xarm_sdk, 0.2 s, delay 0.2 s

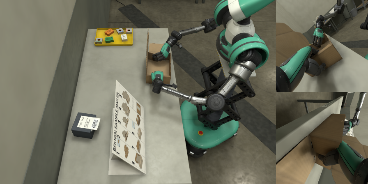R 495 -125 28, 80 -6 -60, 0 99 -10, 0, tips 16 43 122, 21 56 126, 4 51 125, -12 47 121, -27 49 109. L 479 100 35, -3 -39 -92, 8 92 -39, 8, tips 16 -41 120, 21 -63 124, 5 -64 124, -12 -66 121, -28 -70 109. Base. Camera 619 1159 1208, 0 -63 -77, -100 0 0
right.set_servo_cartesian([494.5, -125.0, 27.6, -170.5, 52.7, -172.4])
right.set_gripper_position(0)
right.move_thumb(16.3, 42.8, 122.3)
right.move_index(21.2, 55.5, 125.9)
right.move_middle(3.8, 50.9, 125.3)
right.move_ring(-12.1, 47.3, 121.3)
right.move_little(-27.2, 48.8, 109.3)
left.set_servo_cartesian([479.4, 99.9, 34.7, -156.8, 0.4, 175.3])
left.set_gripper_position(69)
left.move_thumb(16.5, -40.7, 120.3)
left.move_index(21.0, -63.1, 124.4)
left.move_middle(4.6, -63.9, 123.6)
left.move_ring(-12.4, -66.1, 120.7)
left.move_little(-27.6, -70.4, 109.4)
base.move(0.0, 0.0, 0.0)

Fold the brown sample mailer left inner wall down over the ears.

right.set_servo_cartesian([497.4, -126.5, 21.5, -170.6, 53.1, -172.2])
right.set_gripper_position(3)
right.move_thumb(16.3, 77.9, 101.3)
right.move_index(19.0, 30.3, 112.8)
right.move_middle(4.8, 37.9, 118.3)
right.move_ring(-11.1, 41.3, 118.3)
right.move_little(-27.1, 48.7, 109.2)
left.set_servo_cartesian([479.8, 96.7, 20.3, -144.7, 0.2, 175.2])
left.set_gripper_position(84)
left.move_thumb(16.5, -39.7, 120.3)
left.move_index(21.0, -64.1, 124.4)
left.move_middle(3.6, -64.9, 123.6)
left.move_ring(-12.4, -67.1, 120.7)
left.move_little(-27.6, -71.4, 109.4)
base.move(0.1, -0.2, 0.0)
